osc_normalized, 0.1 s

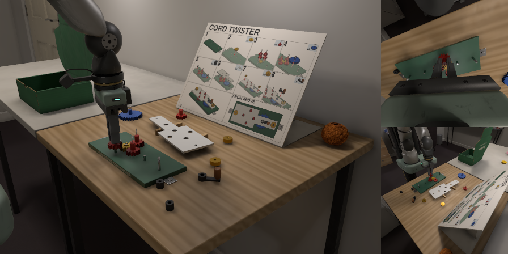R 385 -34 54, 0 0 -100, 24 97 0, 11. Camera 49 -727 383, 59 72 -38, 77 -64 -2

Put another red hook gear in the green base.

[0.001, 0.003, -0.014, 0.000, 0.000, -0.007, 1.00]
